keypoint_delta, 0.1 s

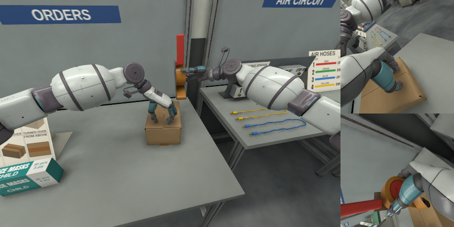R 66 274 700, -100 1 -2, -1 60 80, 107, tips 21 -11 153, 29 120 156, 5 113 155. L -39 424 493, -1 100 -1, -100 -1 1, 40, tips 22 -28 153, 30 -88 155, 6 -89 154. Base. Head 0 38. Camera 568, 0 61 79, 100 0 0

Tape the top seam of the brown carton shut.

R480509534501501518501495485t503532505i499485502m501490500 L501511499492500501502502501t499500500i500491501m500500500 B500500500 E501500
